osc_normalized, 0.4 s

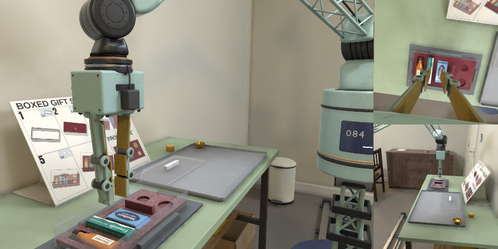R 926 -456 99, 1 -1 -100, -100 -2 -1, 34. Base. Camera 1323 -53 328, -85 -49 -17, -50 87 -1

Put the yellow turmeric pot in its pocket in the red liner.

[-0.578, -0.184, 0.046, 0.000, 0.000, 0.000, 0.44, 0.000, 0.000, 0.000]
